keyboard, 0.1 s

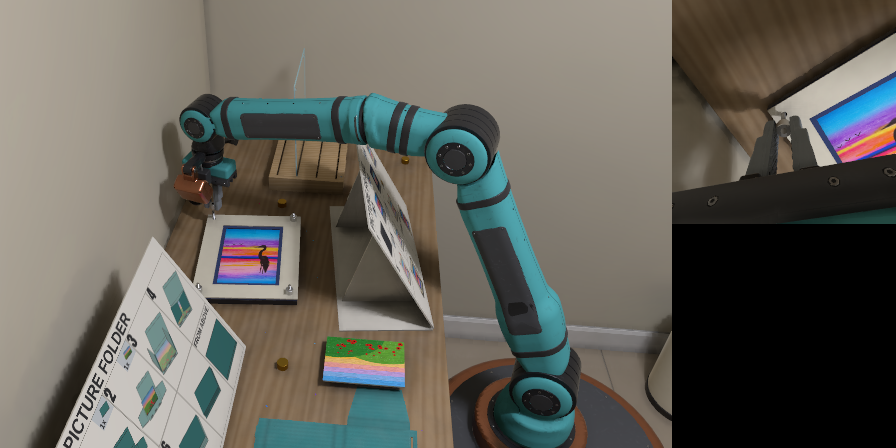R -247 933 1265, 0 100 1, 95 0 -31, 15. Base. Camera 1001, 3 61 79, 100 -4 0

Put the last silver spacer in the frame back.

> a1 f2 w1 x15
